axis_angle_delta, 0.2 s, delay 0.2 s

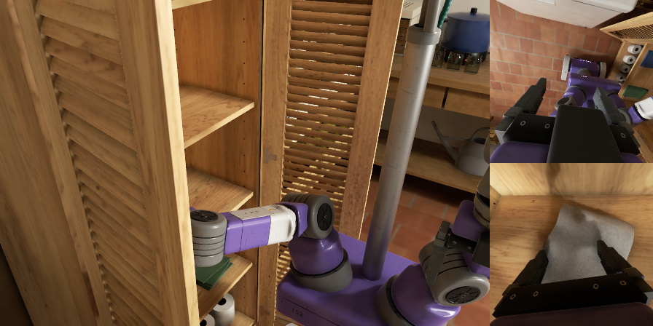R 210 -658 816, 17 -65 -74, -97 -25 1, 94. L 289 200 1164, 0 0 -100, 0 -100 0, 94. Camera 800 161 1610, -71 -48 -51, -56 83 0

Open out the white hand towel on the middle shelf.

right position: 1.4 -1.0 -0.3; rotation: -0.01 0.01 -1.00 16.5
left position: 0.0 0.0 0.0
